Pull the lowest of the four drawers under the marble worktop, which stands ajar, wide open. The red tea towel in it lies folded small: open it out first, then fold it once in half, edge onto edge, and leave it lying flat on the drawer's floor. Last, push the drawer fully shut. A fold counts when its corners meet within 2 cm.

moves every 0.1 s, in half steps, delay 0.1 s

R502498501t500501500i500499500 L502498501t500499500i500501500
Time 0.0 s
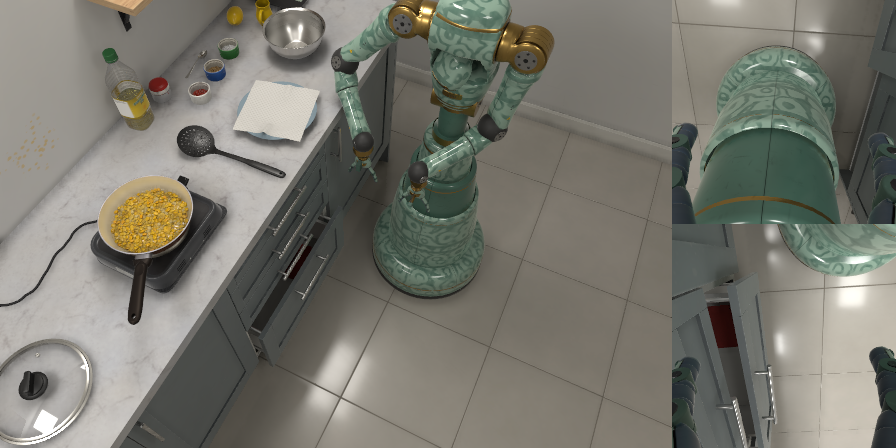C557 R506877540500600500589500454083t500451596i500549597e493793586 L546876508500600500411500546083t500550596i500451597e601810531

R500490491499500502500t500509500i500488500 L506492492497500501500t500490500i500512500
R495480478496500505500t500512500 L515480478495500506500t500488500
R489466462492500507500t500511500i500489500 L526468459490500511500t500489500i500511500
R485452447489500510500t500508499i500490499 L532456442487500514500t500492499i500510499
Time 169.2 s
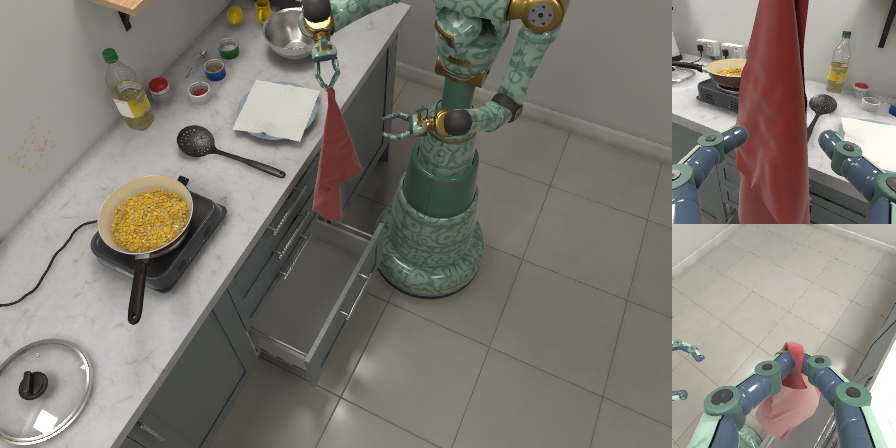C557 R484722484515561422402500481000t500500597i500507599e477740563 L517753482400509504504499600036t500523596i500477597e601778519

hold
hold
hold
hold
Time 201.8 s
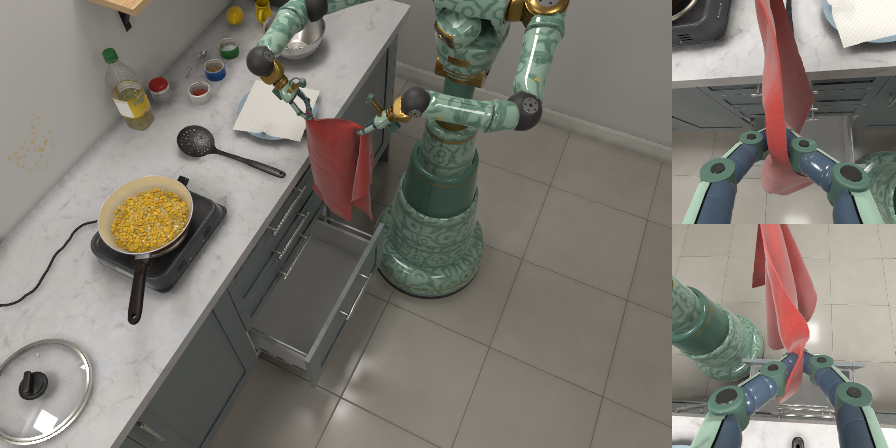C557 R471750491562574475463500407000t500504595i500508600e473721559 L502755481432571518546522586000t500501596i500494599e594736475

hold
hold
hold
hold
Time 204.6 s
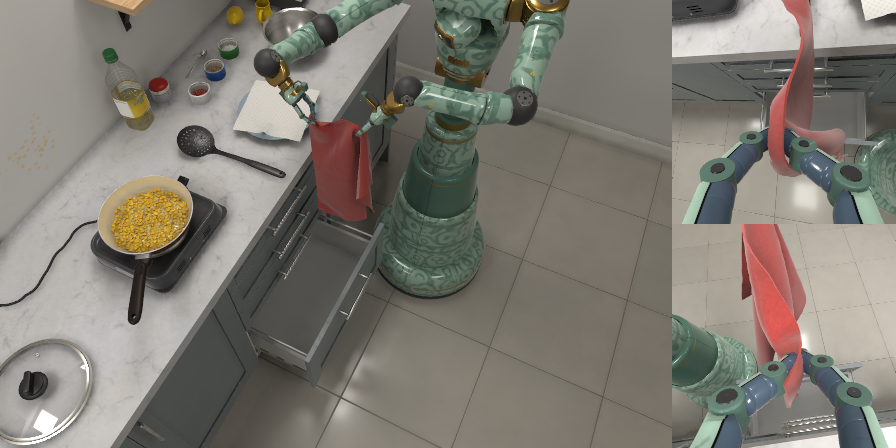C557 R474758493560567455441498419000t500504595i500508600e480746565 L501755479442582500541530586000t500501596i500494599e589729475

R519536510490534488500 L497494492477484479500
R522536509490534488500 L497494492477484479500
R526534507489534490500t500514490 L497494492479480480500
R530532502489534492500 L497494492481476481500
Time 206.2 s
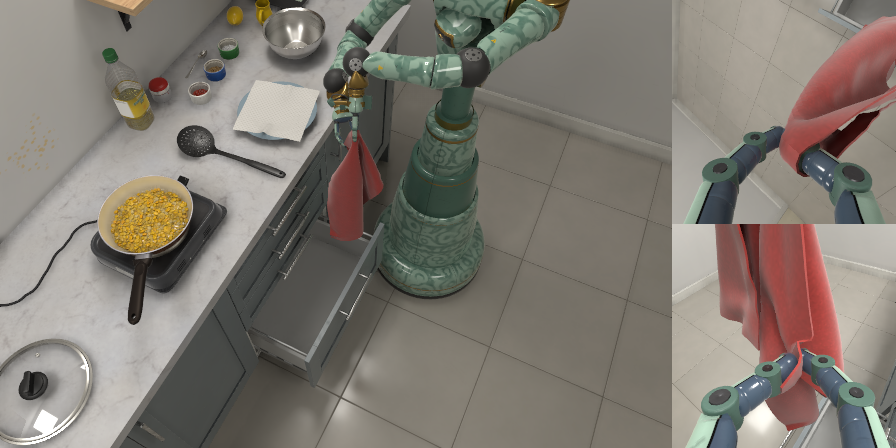C557 R493779492517541410402500481000t500500594i500508598e505770590 L498752473495585447507553584000t500503597i500497598e563717490

R503496506t500479502i500510498
R503494508500502500500t500492501i500505500 Lt500481488
R500484521497506501500t500488500i500512500
R498476533494512499500t500497499i500505500
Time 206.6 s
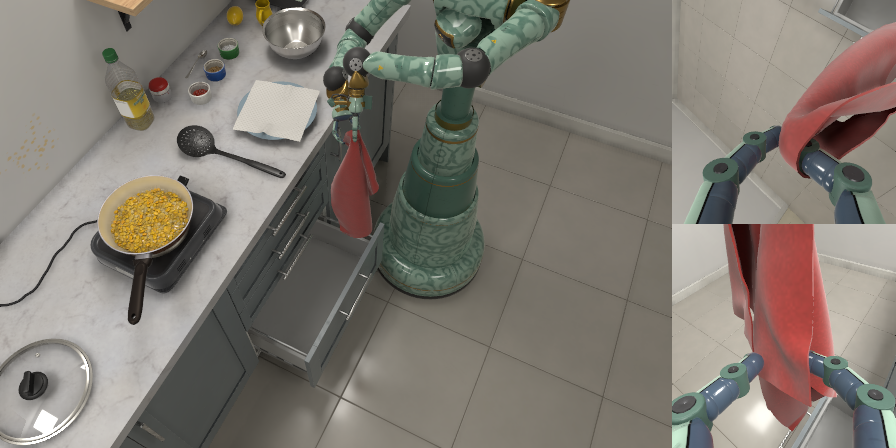C557 R493777494516540410401500483020t500483597i500514597e505769593 L498752472495585447507553584000t500502597i500496599e563717490

R497472539492514498500t500492499i500510500
R497472539493514501500t500496500i500506500
R499474531495512502500t500492500i500509500
R501480523496508500500
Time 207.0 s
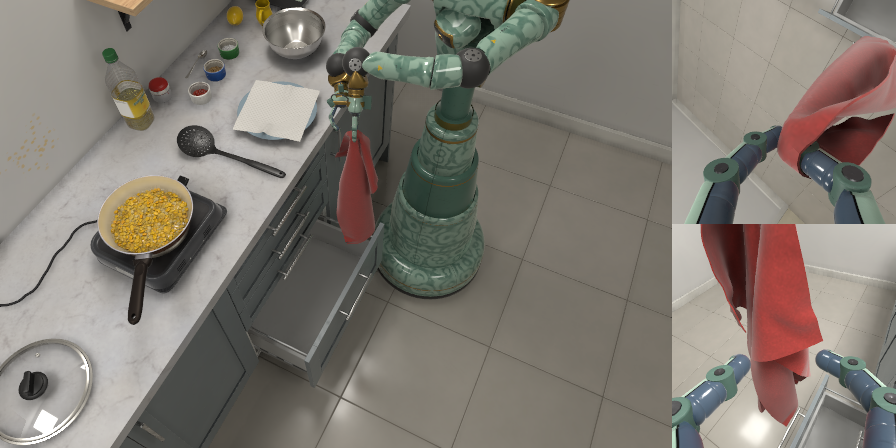C557 R492771502506536407400500493036t500476596i500523597e510769601 L498752473495585447507553584000t500502597i500497599e563717490

R501490512 L503498499
R500496504498502499500
hold
hold
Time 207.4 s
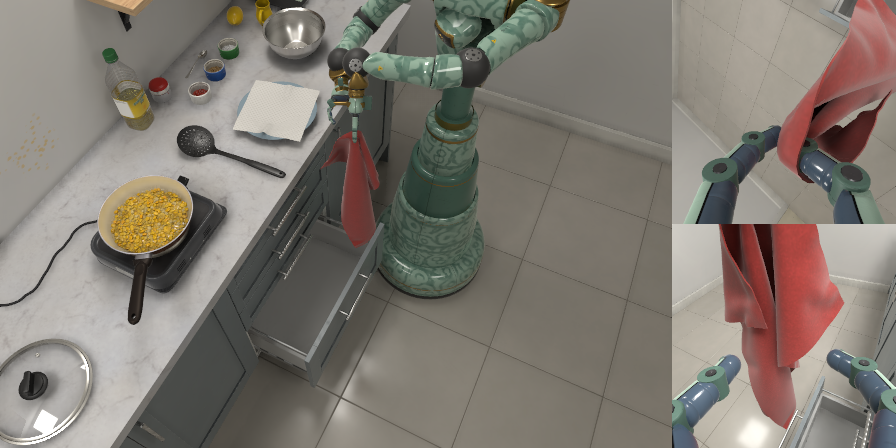C557 R491770504505534406400500495044t500472596i500527597e510768602 L498752472495585447507553584000t500501596i500495599e563717490

R504498500 Li500529479
R504498500
hold
Lt500485490
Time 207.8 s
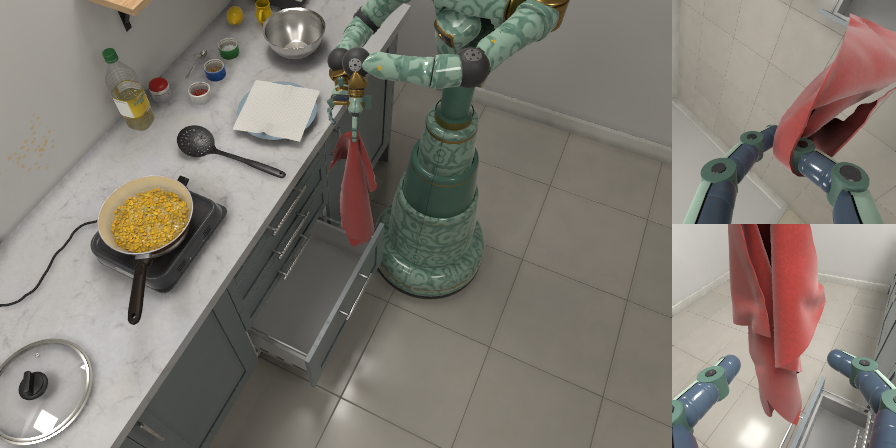C557 R491770503505534406400500495044t500472596i500527597e511769602 L498752472495585447507553584000t500500596i500494599e563717490

hold
hold
hold
hold
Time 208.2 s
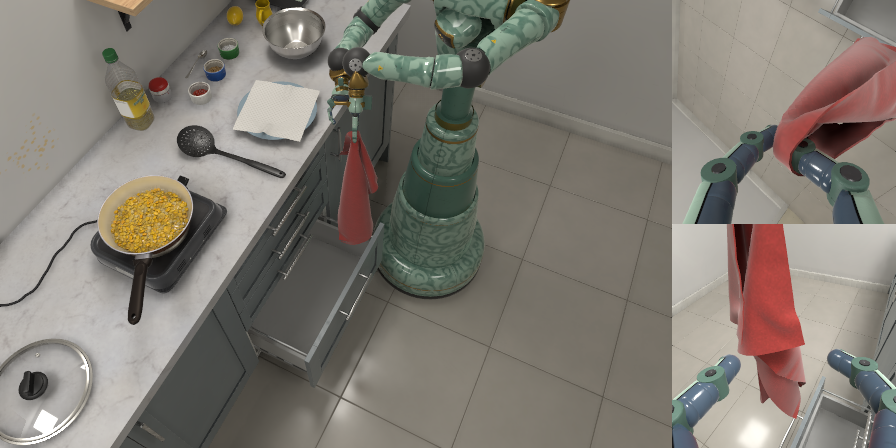C557 R491770503505534406400500495044t500472596i500527597e511768602 L498752473495585447507553584000t500500596i500494599e563717490

hold
hold
hold
hold
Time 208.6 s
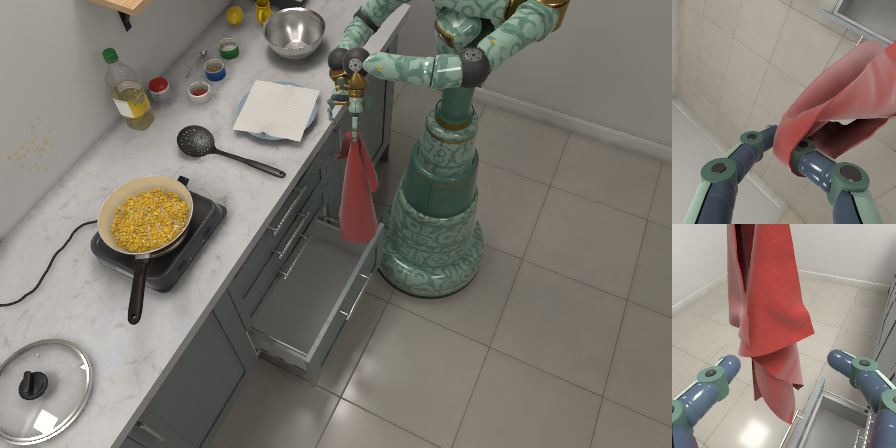C557 R491770503505534406400500495044t500472596i500527597e511768602 L498752473495585447507553584000t500500596i500494599e563717490

hold
hold
hold
hold
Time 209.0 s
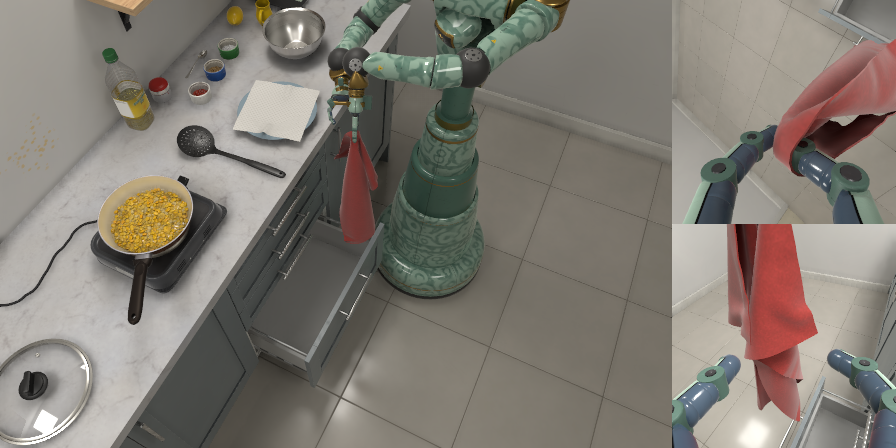C557 R491770503505534406400500495044t500472596i500527597e511768602 L498752473495585447507553584000t500500596i500494599e563717490

hold
hold
hold
hold
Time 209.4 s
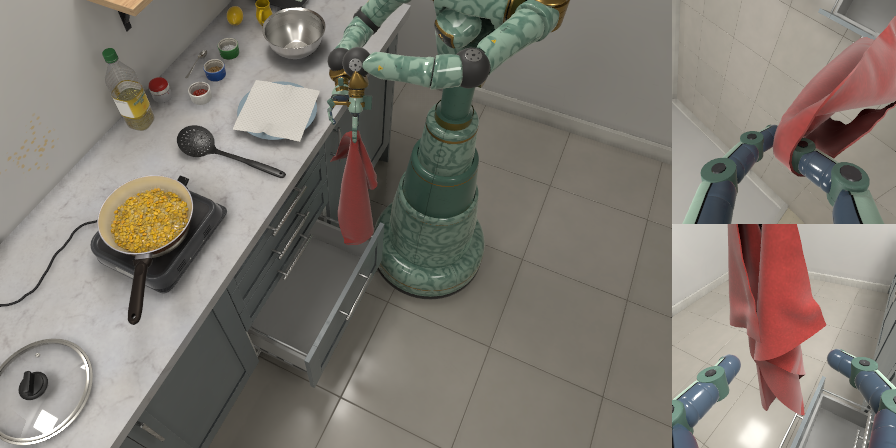C557 R491770503505534406400500495044t500472596i500527597e511768602 L498752473495585447507553584000t500500596i500494599e563717490

hold
hold
hold
hold
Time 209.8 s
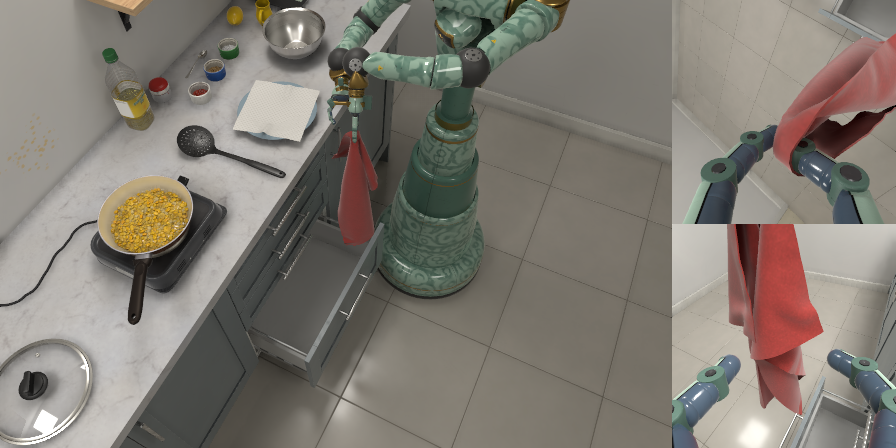C557 R491770503505534406400500495044t500472596i500527597e511768602 L498752473495585447507553584000t500500596i500494599e563717490

hold
hold
hold
hold
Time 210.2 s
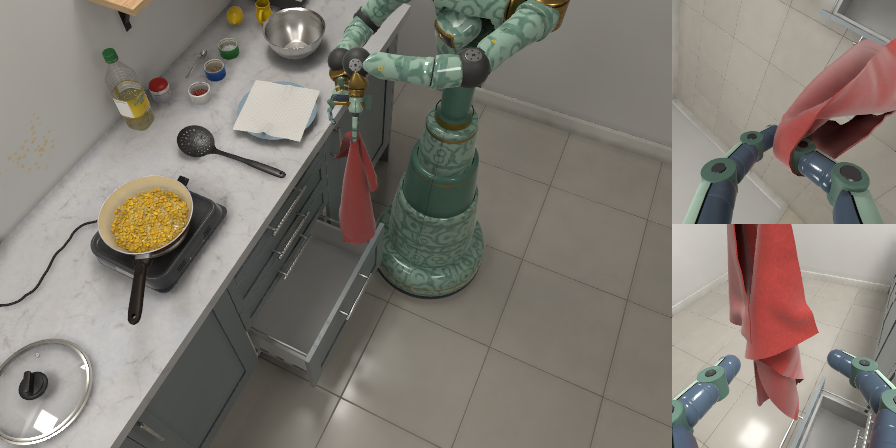C557 R491770503505534406400500495044t500472596i500527597e511768602 L498752473495585447507553584000t500500596i500494599e563717490

hold
hold
hold
hold
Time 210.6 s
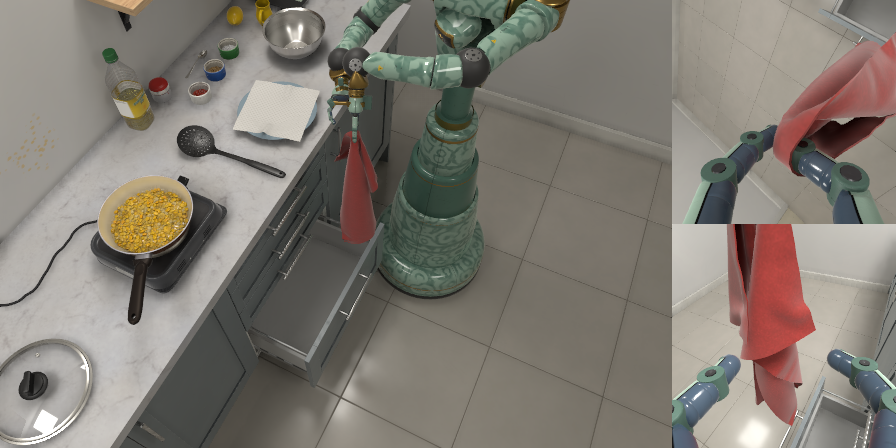C557 R491770503505534406400500495044t500472596i500527597e511768602 L498752473495585447507553584000t500500596i500494599e563717490

hold
hold
hold
hold
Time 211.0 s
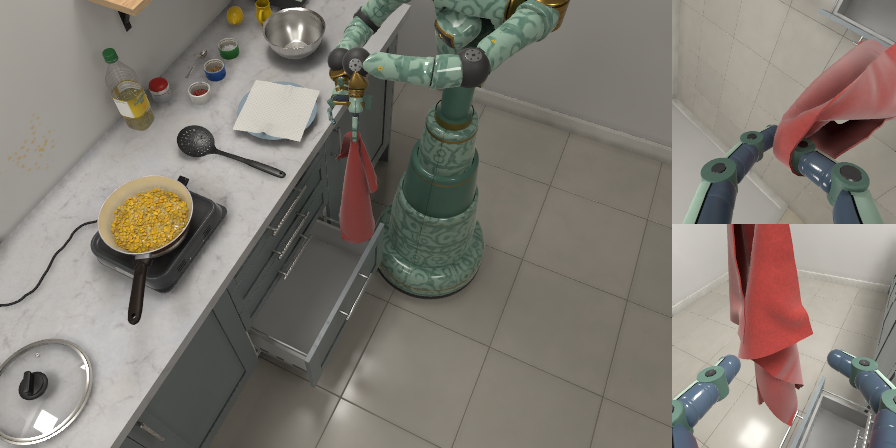C557 R491770503505534406400500495044t500472596i500527597e511768602 L498752473495585447507553584000t500500596i500494599e563717490

hold
hold
hold
hold
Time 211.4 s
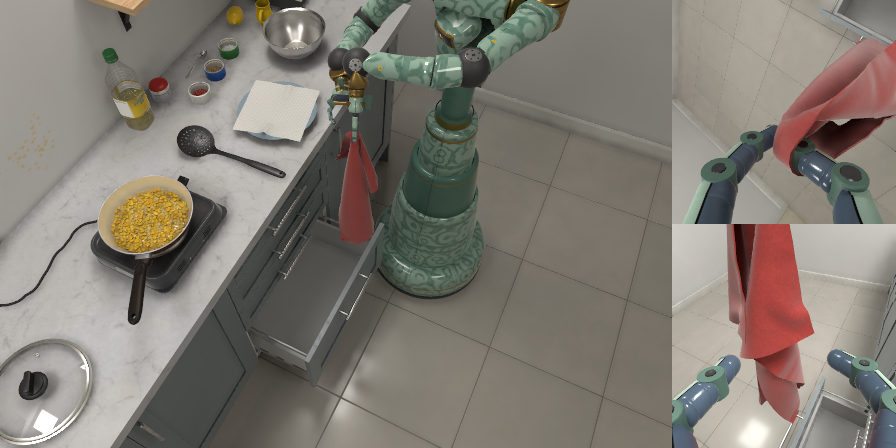C557 R491770503505534406400500495044t500472596i500527597e511768602 L498752473495585447507553584000t500500596i500494599e563717490

hold
hold
hold
hold
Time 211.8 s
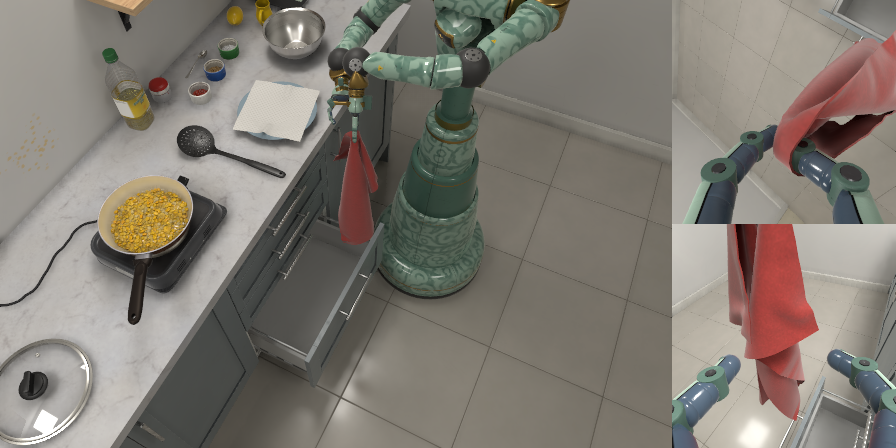C557 R491770503505534406400500495044t500472596i500527597e511768602 L498752473495585447507553584000t500500596i500494599e563717490

hold
hold
hold
hold
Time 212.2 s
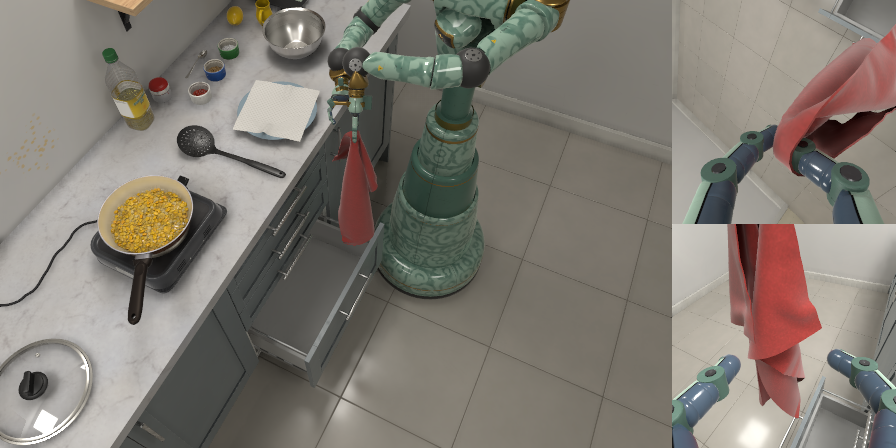C557 R491770503505534406400500495044t500472596i500527597e511768602 L498752473495585447507553584000t500500596i500494599e563717490

hold
hold
hold
hold
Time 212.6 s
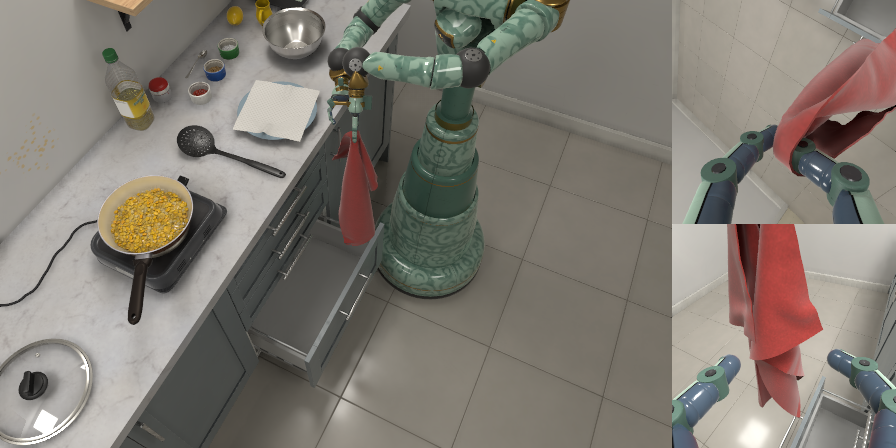C557 R491770503505534406400500495044t500472596i500527597e511768602 L498752473495585447507553584000t500500596i500494599e563717490

hold
hold
hold
hold
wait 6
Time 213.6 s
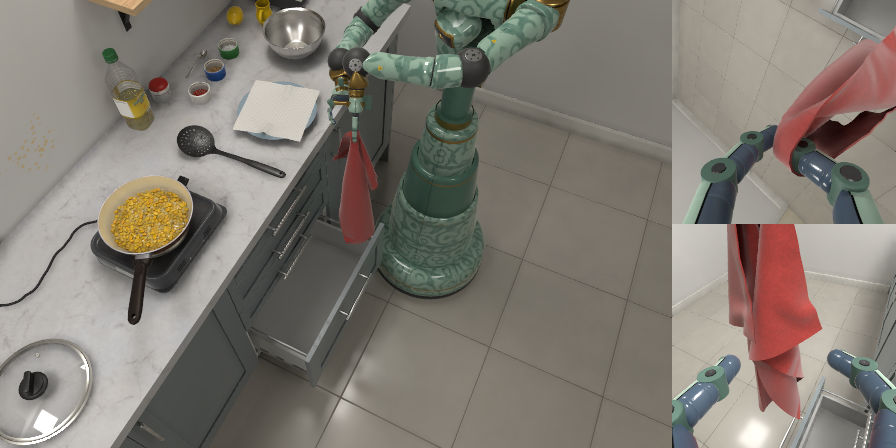C557 R491770503505534406400500495044t500472596i500527597e511768602 L498752473495585447507553584000t500500596i500494599e563717490

hold
hold
hold
hold
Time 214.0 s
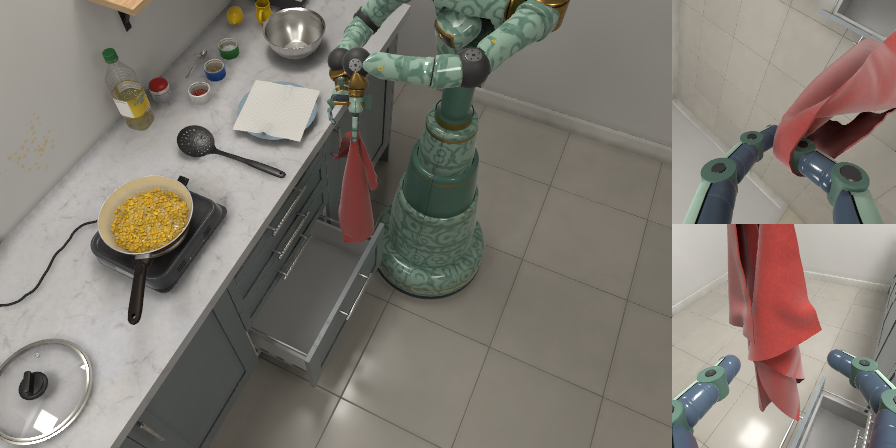C557 R491770503505534406400500495044t500472596i500527597e511768602 L498752473495585447507553584000t500500596i500494599e563717490

hold
hold
hold
hold
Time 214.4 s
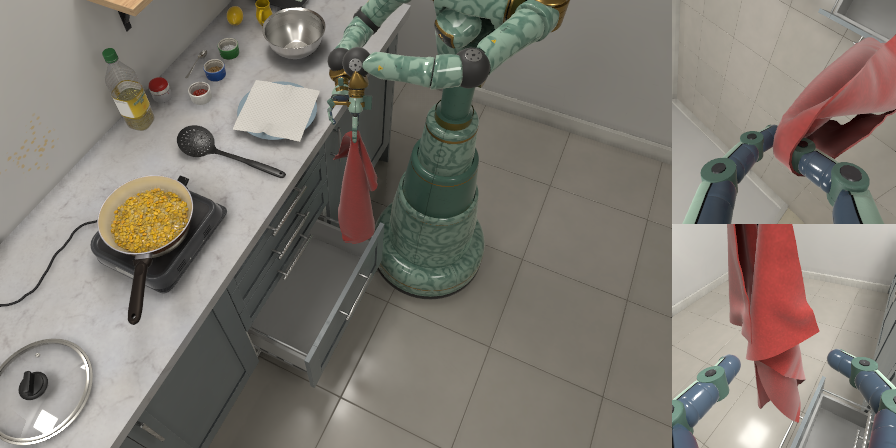C557 R491770503505534406400500495044t500472596i500527597e511768602 L498752473495585447507553584000t500500596i500494599e563717490

hold
hold
hold
hold
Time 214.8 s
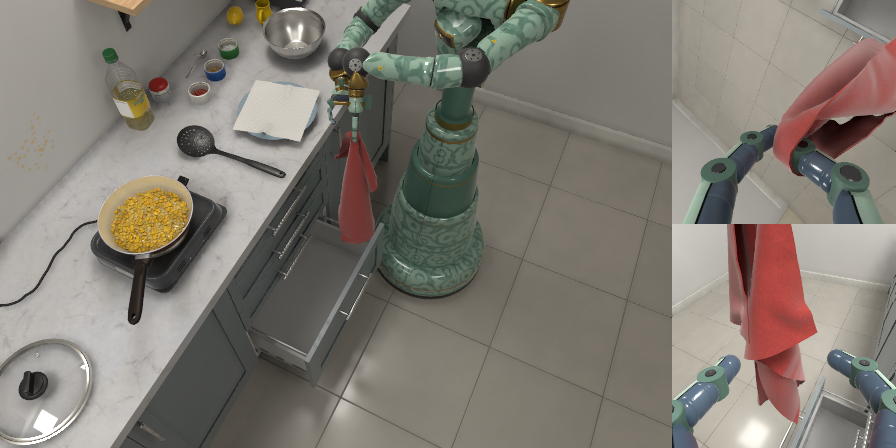C557 R491770503505534406400500495044t500472596i500527597e511768602 L498752473495585447507553584000t500500596i500494599e563717490

hold
hold
hold
hold
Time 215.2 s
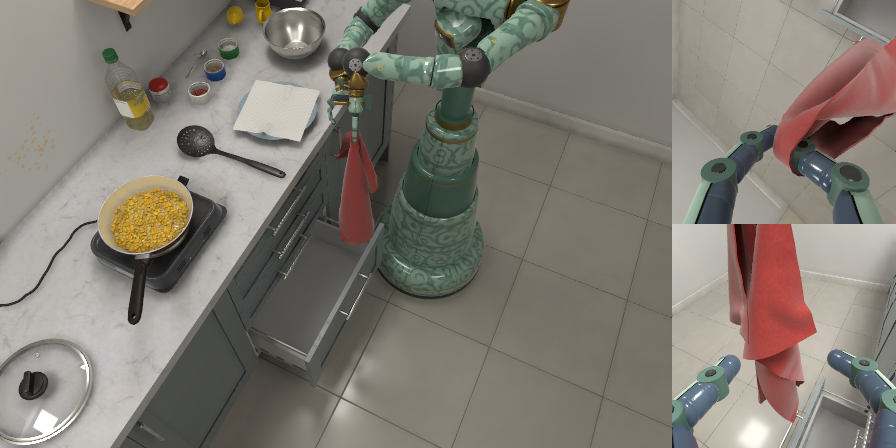C557 R491770503505534406400500495044t500472596i500527597e511768602 L498752473495585447507553584000t500500596i500494599e563717490

hold
hold
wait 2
R504500500497502501500t500495500i500506500 L503496504493500501500
R507500499495504502500 L500494504486502501500e497492505
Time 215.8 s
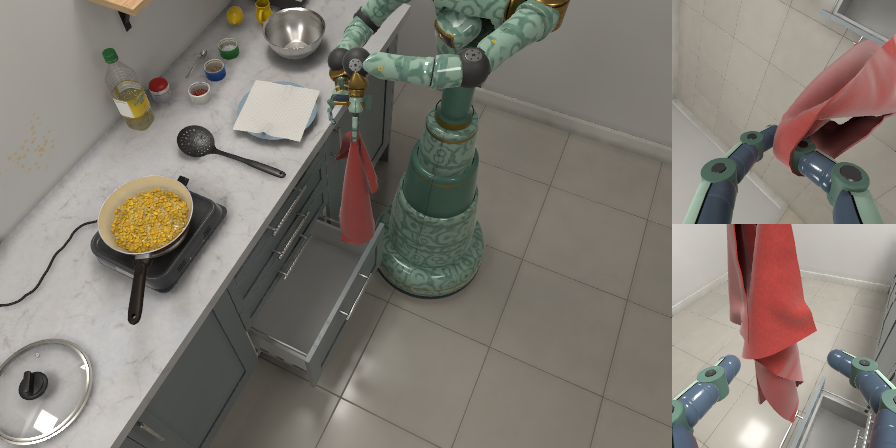C557 R492770503504533406400500496046t500471596i500528597e511769602 L498752473495584445507555583000t500500596i500494599e563716490

R508502497495504502500i500505500 L500494504482502504500
R508502497493506501500i500502500 L500494504479502505500
R508502497491506500500 L500494504478502504500
R508502497493506501500 L499492506478502504500
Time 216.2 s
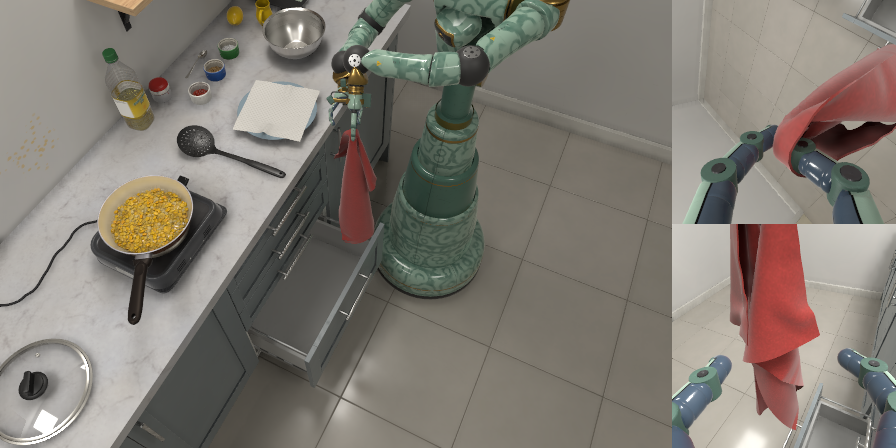C557 R493771503500528404400500500054t500467596i500533597e515770602 L497751473492574433507567574000t500500596i500494599e563715491

R508502497493506501500 L499494506478502502500
R508502497493506501500 L500494504478502502500
R508502497493504501500 L500494504478502504500
R509502496493504501500 L499494506478502504500
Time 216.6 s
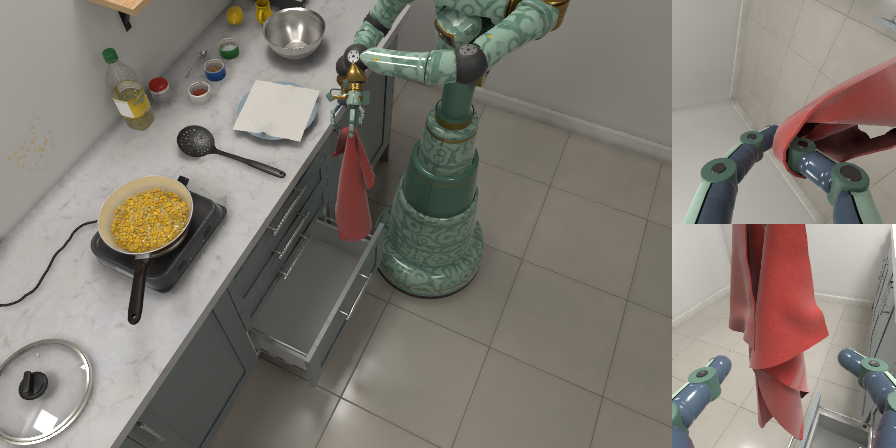C557 R494772502496523403400499504055t500467596i500533597e519771602 L496749474490562422507578562000t500500596i500494599e561715492

R508502497491506500500 L499494506478502502500
R508502497490506502500 L500494504478502502500
R510502498492506503500 L500494504478502504500
R510502498493506501500 L499494506478502504500e492496511
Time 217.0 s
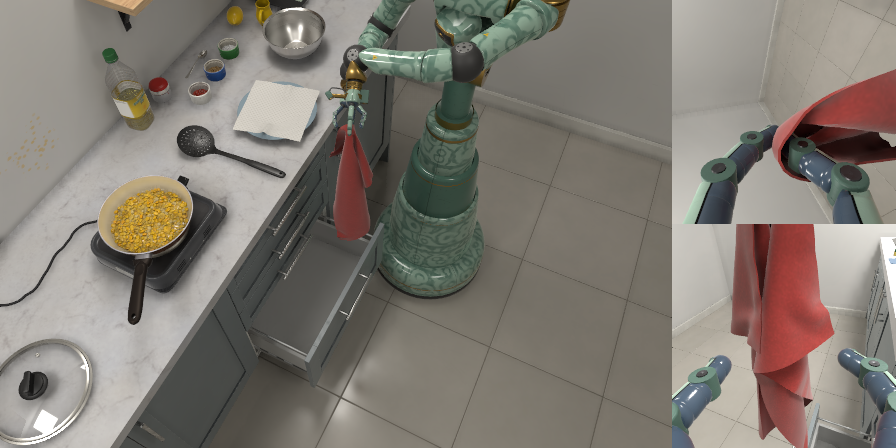C557 R495773501492517402400499508055t500467596i500533597e523773601 L495748475487548413506588548000t500500596i500495599e560716494

R508500497493506501500 L500494504478502504500
R508500497493504501500 L500492504478502502500
R508500497493504501500 L500494504483502502500
R505502498496504500500 L501496503487502502500
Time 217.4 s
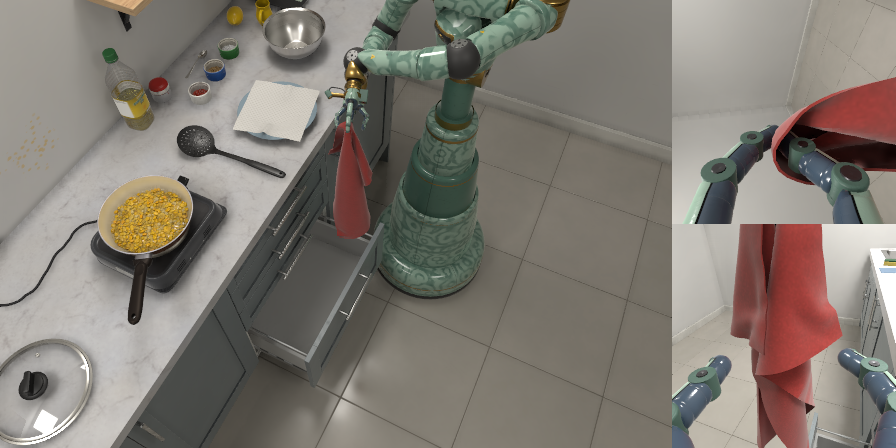C557 R496773500488512401401500512055t500467596i500533597e525774601 L494747475485534407505594534000t500500596i500494599e558715496

hold
L504498502497500501500
hold
hold
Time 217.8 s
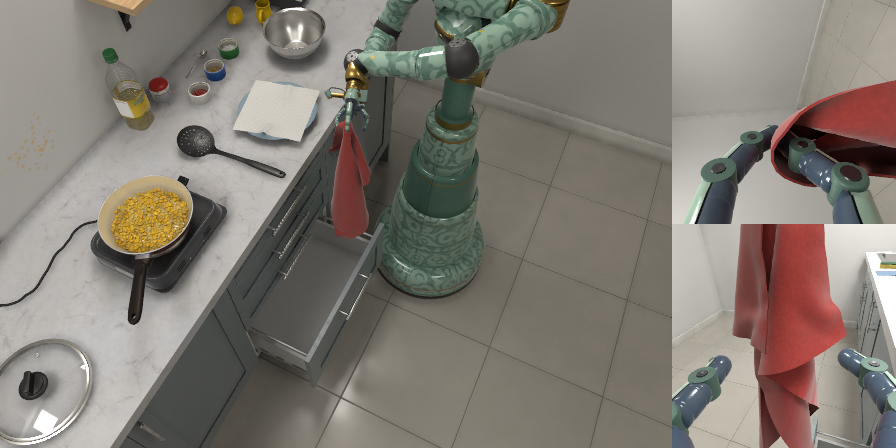C557 R496773500487511401401500513055t500467596i500533597e526774601 L494747475485531406504595531000t500500596i500495599e558716497

R504498500
hold
hold
hold
R499496497500492500500t500502500i500498500 L504498500505500498500
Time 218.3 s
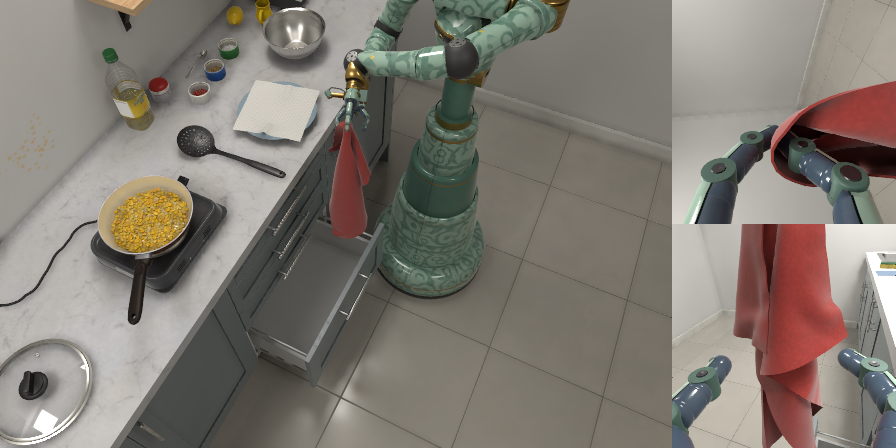C557 R496773500487511401401500513055t500467596i500533597e526775600 L494747475485531406505595531000t500500596i500495599e558716497

R497492492502484501500t500507500i500490500 L504498500512498499500
R495490488504478502500t500501500i500499500 L504496500514498499500
R495490488504474502500t500507500i500490499e404460501 L507496499517498498500
R493490487504474502500t500498500i500503500e404454497 L507496499520498497500
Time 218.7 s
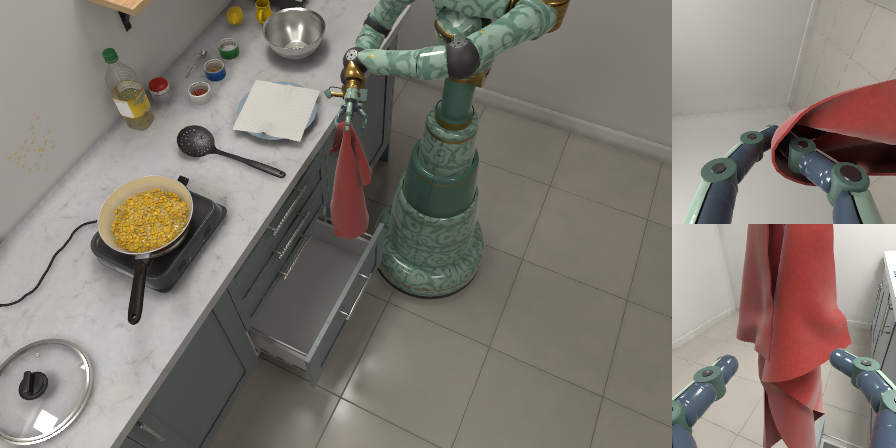C557 R495772498500513401400499500046t500471596i500528597e510769601 L494747475486539409505592539000t500500596i500494599e559715495

R493490487504474502500 L507498499520498497500
R494488486504474502500 L507496499519498499500
R494488486504474502500 L507496499519498499500
R494488486504474502500 L505498498520498497500
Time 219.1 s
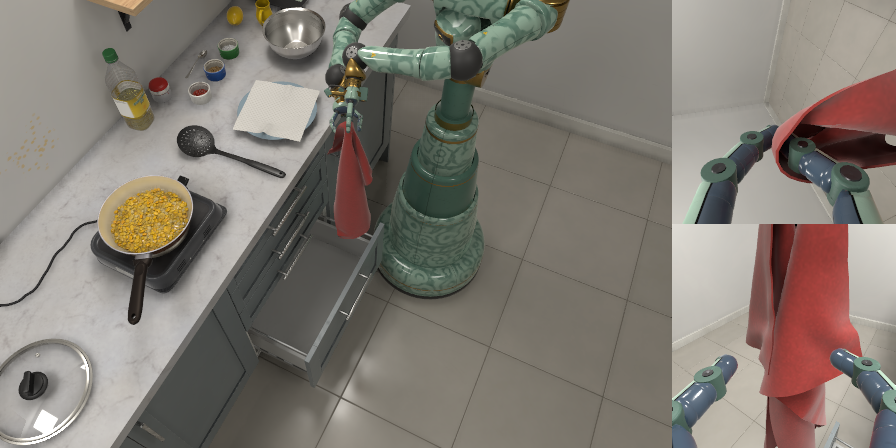C557 R493770495519515403402498480049t500470596i500530597e499764597 L494747475488553416506585552000t500500596i500494599e560714494

R494486486504474502500 L505498498520498497500
R494488486504474502500 L506496501519498499500
R494490486504474500500 L506496501519498499500
R494488486504474500500 L505498498520498497500
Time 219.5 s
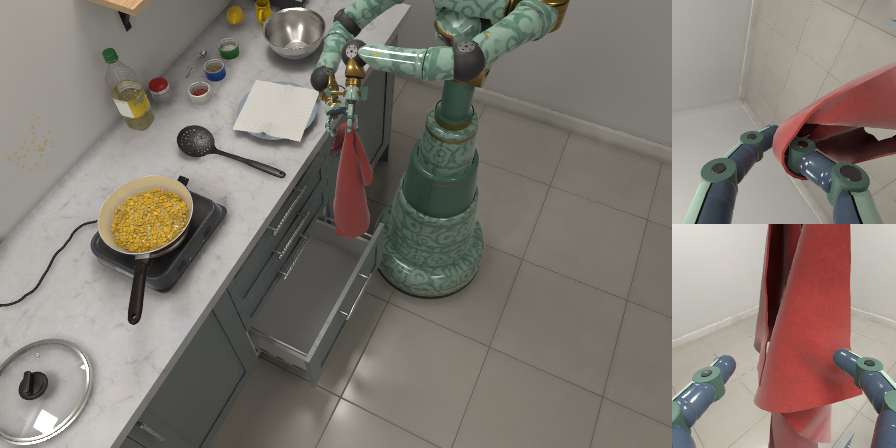C557 R491768491538518409408498461050t500470596i500530597e495763590 L495747475490565424507576564000t500500596i500494599e561714493

R494488486504472502500 L505498498519498499500
R494488486504472502500 L507496499517498498500
R494488486504474502500 L507496499518498496500e499492502
R496490486504474502500e481484451 L507496499520498497500
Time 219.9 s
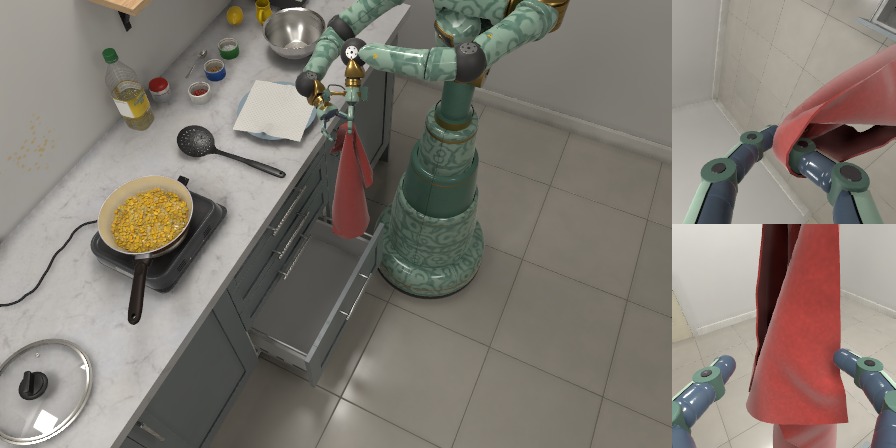C557 R490766488555521419418499443050t500470596i500530597e490761580 L495747474493575434507566574000t500500596i500494599e561713492

R496490486504476502500 L505496498519498499500
R497490489504482502500 L504498500514500499500
R498494495504488502500 L506500501509500500500
R501494498502494501500
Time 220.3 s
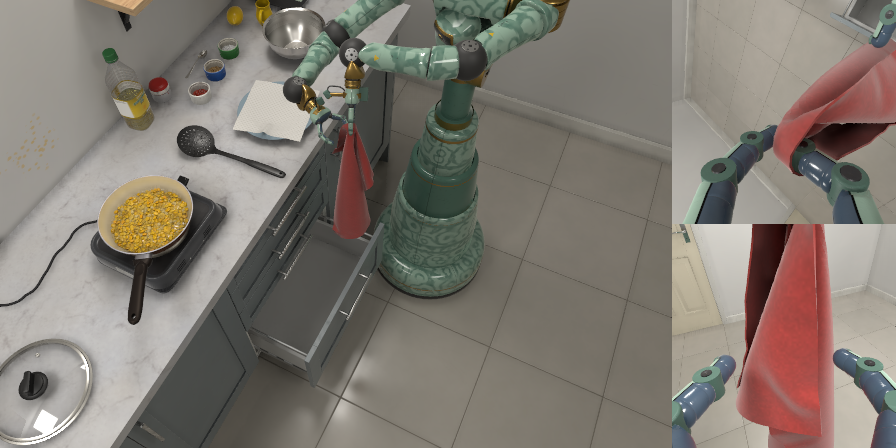C557 R488765485567524430428500431050t500470596i500530597e487758572 L496747474495582444508557582000t500500596i500494599e562713492

R502496501500498500500
R504498502
hold
hold
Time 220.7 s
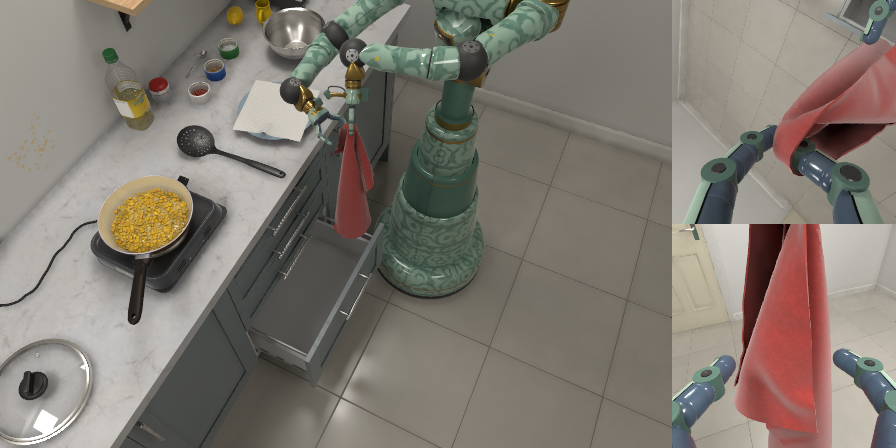C557 R488764485568524431429500430050t500470596i500530597e487757572 L496747474494583444507556583000t500500596i500494599e562713492

R516498495
R530496491t500505500i500495500
R532494490
R532496490500502500500t500501500i500499500
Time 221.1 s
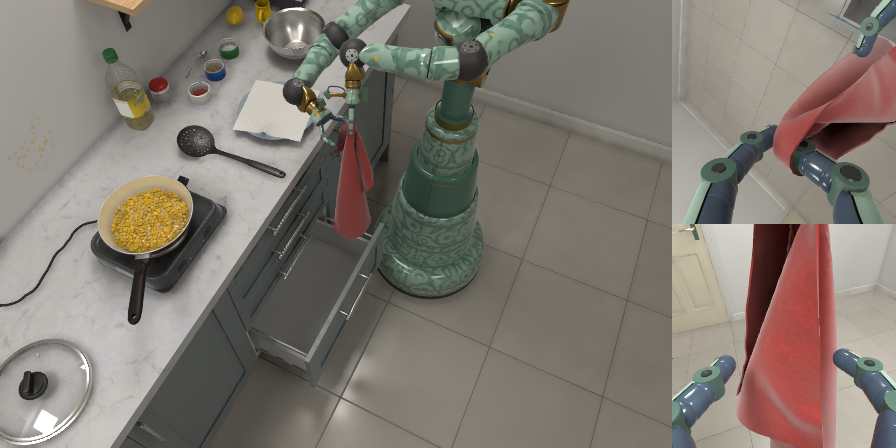C557 R492764484568524431429500430046t500472596i500529597e488758571 L496747474494583444507556583000t500500596i500494599e562713492

R528496494500510500500t500506500i500491499
R524496501500518500500t500504500i500495500
R521498502500520500500t500505500i500495500
R520500501500520500500t500501500i500498500
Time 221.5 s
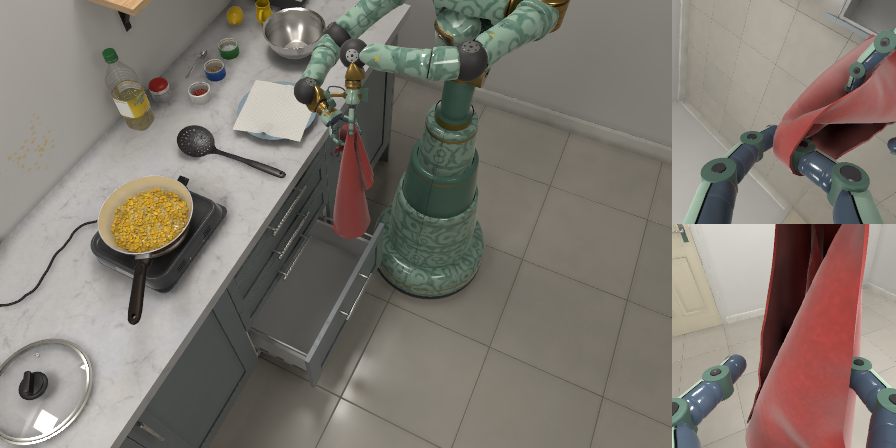C557 R497764483562524425423500436034t500477596i500522597e490760576 L496747474494583444507556583000t500500596i500494599e562713492

R518500500500522500500t500507499i500490498
R516498499500522500500t500503500i500498500
R513498500500520500500t500507499i500491498
R515498501500520500500t500499501i500503501
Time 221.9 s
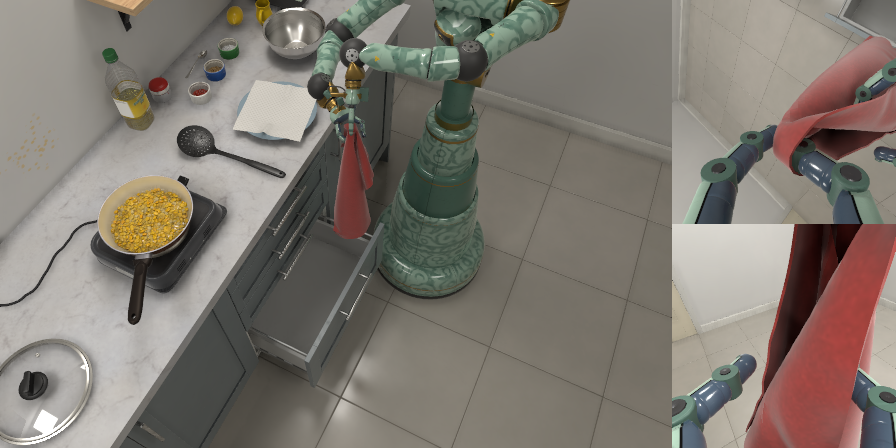C557 R500764482549524416414500449024t500482596i500517596e491761581 L496747474494583444507556583000t500500596i500494599e562713492

R516498499499522502500
R514498499499522502500
R513498500500518500500
R512496499500514500500
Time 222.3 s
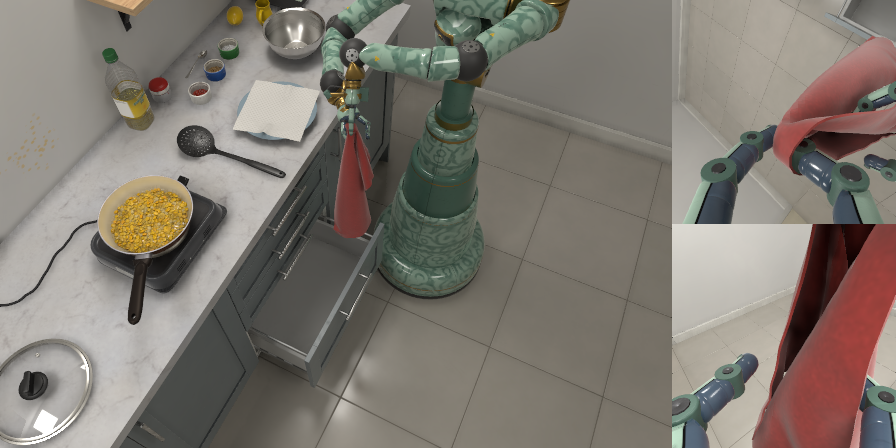C557 R502764482535524410407500463027t500481597i500519597e491761584 L496747474494583444507556583000t500500596i500494599e562713492

R509498500
hold
hold
hold
